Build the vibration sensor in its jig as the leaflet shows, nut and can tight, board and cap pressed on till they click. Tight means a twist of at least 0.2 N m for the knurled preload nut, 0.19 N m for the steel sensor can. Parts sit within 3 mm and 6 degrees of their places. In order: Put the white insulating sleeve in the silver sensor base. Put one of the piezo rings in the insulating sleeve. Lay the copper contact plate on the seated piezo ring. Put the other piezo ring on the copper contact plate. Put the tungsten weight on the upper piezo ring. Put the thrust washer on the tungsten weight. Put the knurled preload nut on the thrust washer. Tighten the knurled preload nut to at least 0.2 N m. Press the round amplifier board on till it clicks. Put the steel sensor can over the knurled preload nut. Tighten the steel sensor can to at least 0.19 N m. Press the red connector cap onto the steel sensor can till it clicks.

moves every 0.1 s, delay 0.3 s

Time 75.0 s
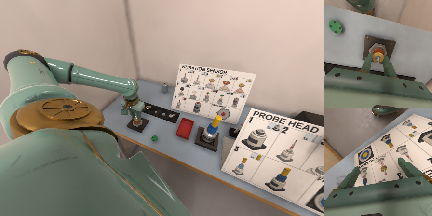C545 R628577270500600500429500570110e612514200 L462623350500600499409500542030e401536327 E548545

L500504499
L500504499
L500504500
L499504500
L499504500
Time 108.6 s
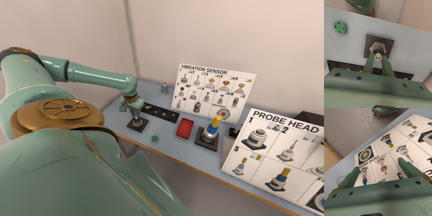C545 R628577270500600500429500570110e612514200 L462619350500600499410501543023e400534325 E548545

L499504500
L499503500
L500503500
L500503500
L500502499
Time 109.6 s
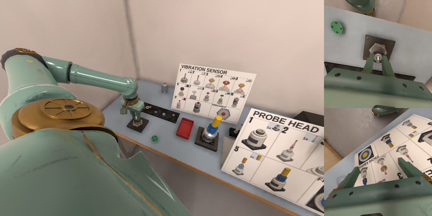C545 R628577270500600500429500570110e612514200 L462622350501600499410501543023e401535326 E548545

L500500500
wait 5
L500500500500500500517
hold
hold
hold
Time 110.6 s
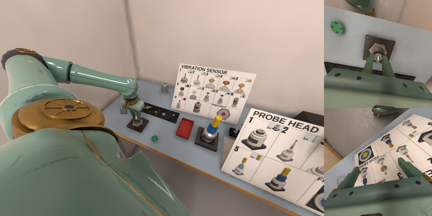C545 R628577270500600500429500570110e612514200 L462622350500600499410501543023e401535326 E548545

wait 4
L501497503
L502494506
L504494512500502500500
L505497517500506500500
L507501522500509500500
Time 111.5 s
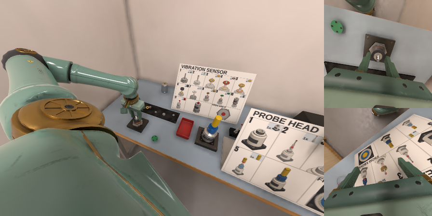C545 R628577270500600500429500570110e612514200 L462621350500600499410501543040e401535327 E548545

L509504526500509500500
L510508527500510500500
L510509527501510500500
L509509527501509500500
L508508526501509500500
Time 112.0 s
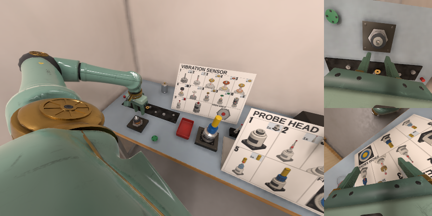C545 R628577270500600500429500570110e612514200 L466622363500600499417501556040e406540332 E548545

L508509525501509500500
L508509523500508500500
L508509519500506500500
L506509515501504499500
L504508512
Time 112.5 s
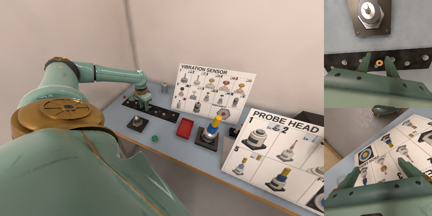C545 R628577270500600500429500570110e612514200 L470626375500600499426501567040e413545337 E548545

L503507510501502500500
L502505507
L501503504
hold
hold
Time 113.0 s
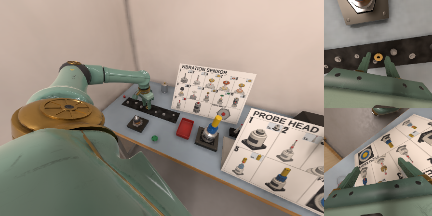C545 R628577270500600500429500570110e612514200 L473631382500600499431501572040e420550341 E548545

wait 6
L500500500
L500502500
L500504500
L500504500
L500503501
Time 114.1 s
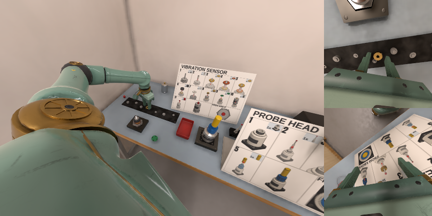C545 R628577270500600500429500570110e612514200 L473632383500600499431501572040e420550341 E548545

L500503500
L500503500
L500503500
hold
L500501499
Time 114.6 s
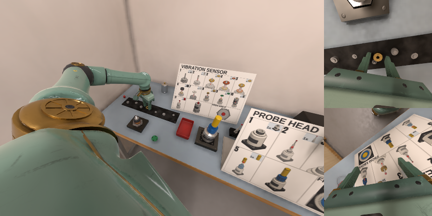C545 R628577270500600500429500570110e612514200 L473634383500600499431501572040e421551341 E548545

hold
hold
L500500500
hold
hold
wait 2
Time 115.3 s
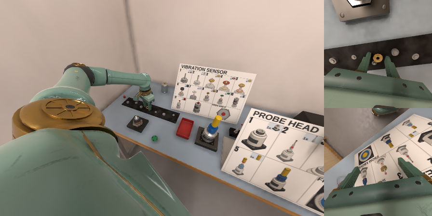C545 R628577270500600500429500570110e612514200 L473635383500600499431501572040e421551342 E548545

L499500499
L499501499500500500493
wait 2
L500499499500500500493
hold
L499500500500500500493
hold
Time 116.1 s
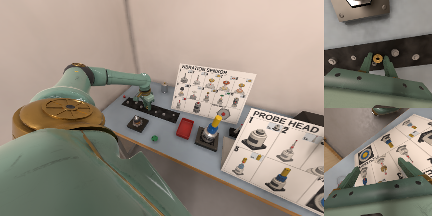C545 R628577270500600500429500570110e612514200 L473635383500600499431501572026e421551342 E548545

L500500500500500500493
L500500500500500500504
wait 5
L500496500
L501490500
L500483499
L498478496500498500500
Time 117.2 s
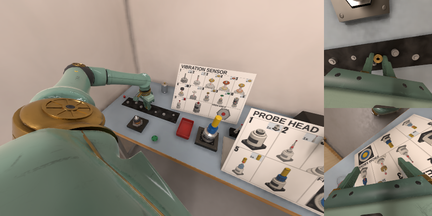C545 R628577270500600500429500570110e612514200 L473635383500600499431501572025e421551342 E548545

L496474492500495500500
L495472487500493500500
L494475482500492500500
L494478478499491500500
L493482475499490500500
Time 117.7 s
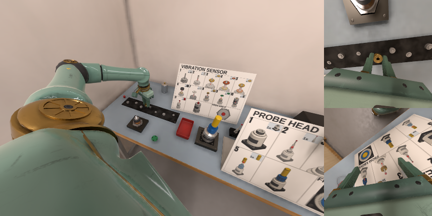C545 R628577270500600500429500570110e612514200 L472625381500600500427500569025e418548340 E548545

L492486474499490500500
L491488471499490500500
L490489469499490500500
L490493470500492500500
L490498472499494500500
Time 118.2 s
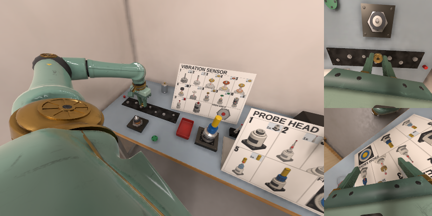C545 R628577270500600500429500570110e612514200 L469615369501600500417501555025e409541334 E548545

L490502475499496500500e487495487
L491502478499497500500
L493501483500497500500
L494500486
L497500491
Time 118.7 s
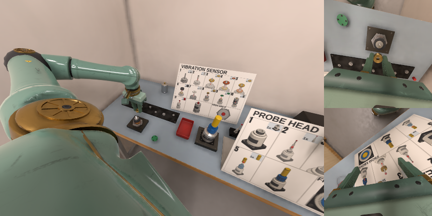C545 R628577270500600500429500570110e612514200 L464613355501600500411501545025e401535327 E548545

L498500496
L499500498
L500500499500499500500
hold
L500499500
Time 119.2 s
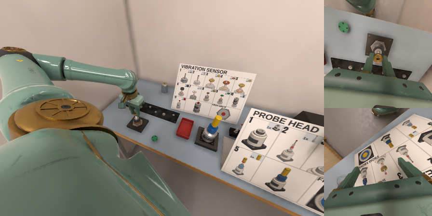C545 R628577270500600500429500570110e612514200 L462613350501600500410501543025e399534324 E548545

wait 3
L499501499
L499502499
L498502499
L499502499
L499502499
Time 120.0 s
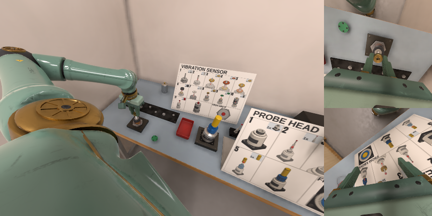C545 R628577270500600500429500570110e612514200 L462614349500600500409501542025e399533324 E548545

L499502500
L499501500
L500501499
hold
hold
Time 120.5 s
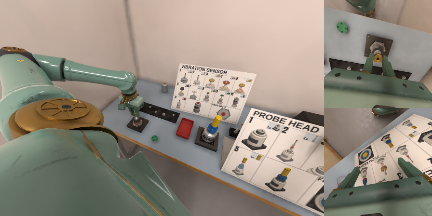C545 R628577270500600500429500570110e612514200 L461615349501600499409501542025e399533324 E548545

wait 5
L500500500
L501500501
hold
L501499501
hold
hold
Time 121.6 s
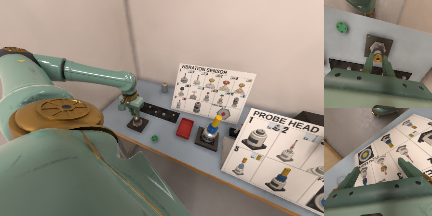C545 R628577270500600500429500570110e612514200 L462615349501600500409501542025e399534324 E548545

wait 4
L499500500
L498500500
hold
L499500499
L500501500
hold
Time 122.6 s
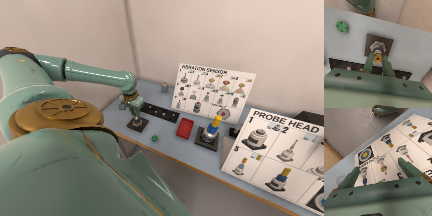C545 R628577270500600500429500570110e612514200 L462615350501600500409501542025e399534324 E548545

hold
L501500499
hold
L501501500
hold
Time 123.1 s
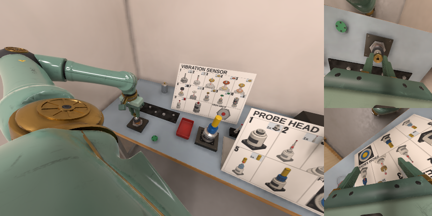C545 R628577270500600500429500570110e612514200 L462616350501600500409501542025e399534324 E548545

L500499500
hold
hold
hold
hold
hold
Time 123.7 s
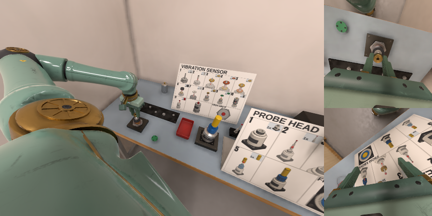C545 R628577270500600500429500570110e612514200 L462616350501600499409501542025e399534324 E548545

hold
L500500499
hold
L499500499
L499499499
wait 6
L500500499
hold
L500501500
hold
L499501500
hold
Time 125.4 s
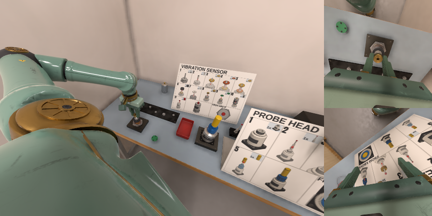C545 R628577270500600500429500570110e612514200 L462616349501600500409501542025e399534324 E548545

hold
L500500499
L500501499
hold
hold
L499500500
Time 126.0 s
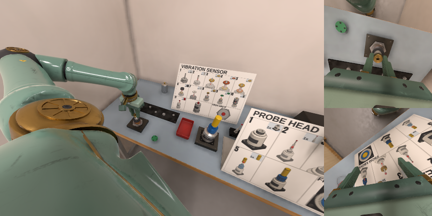C545 R628577270500600500429500570110e612514200 L462617350501600500409501542025e399534324 E548545

L499501500
L499501499
L500501499
L500501499
L500502499
hold
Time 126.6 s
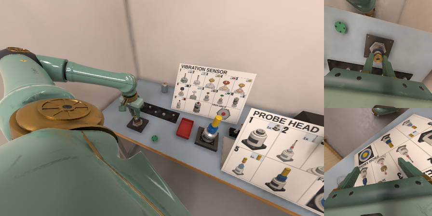C545 R628577270500600500429500570110e612514200 L462617349501600500409501542025e399534325 E548545

L500502499
hold
L499501500
L499501500
L499501500
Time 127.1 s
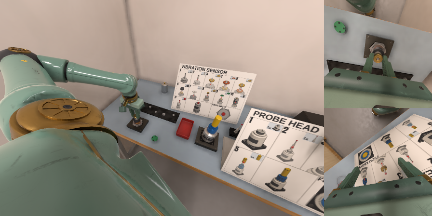C545 R628577270500600500429500570110e612514200 L462618349501600500409501542025e399534325 E548545

L499501500
L499501500
L499501500
L499501500
L499501500
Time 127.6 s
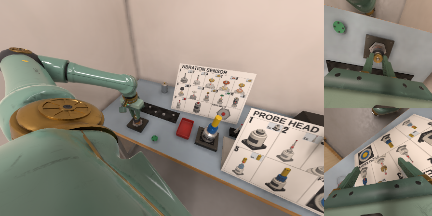C545 R628577270500600500429500570110e611514200 L462619349501600499409501542025e400534325 E548545

L499499500
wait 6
L499500500
L499500500500501500500
L499501500500508500500
L499501500500517500500
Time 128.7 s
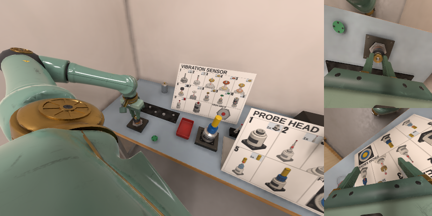C545 R628577270500600500429500570110e611514200 L462620350501600499409501542025e400535325 E548545

L499501500500529500500
L499501500500538500500
L499500499500542500500
L499500499500543500500
L499501499500543500500
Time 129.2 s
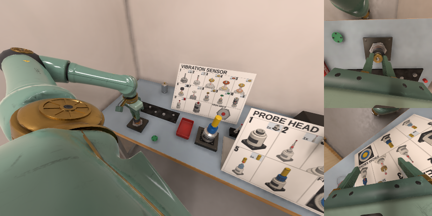C545 R628577270500600500429500570110e611514200 L462620350500600499427501568025e400535326 E548545

L499501499500543500500
L499500499500543500500
L499500499500544500500
L499500499500544500500
L499501499500544500500
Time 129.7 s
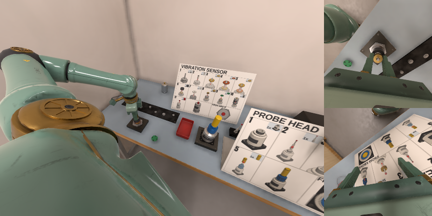C545 R628577270500600500429500570110e611514200 L461620349500600499495501600025e400534326 E548545

L499501499501543500500
L499500499501543500500
L499500499500543500500
L499500499500543500500
L499501499500544500500
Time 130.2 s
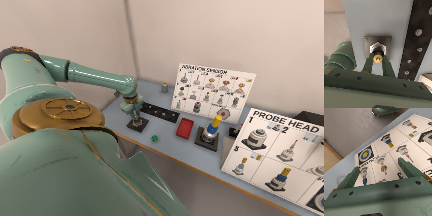C545 R628577270500600500429500570110e611514200 L461620349500600500573500568025e400534326 E548545

L499501499500544500500
L499500499500543500500
L499500499500542500500
L499501499500536500500
L499500499500527500500
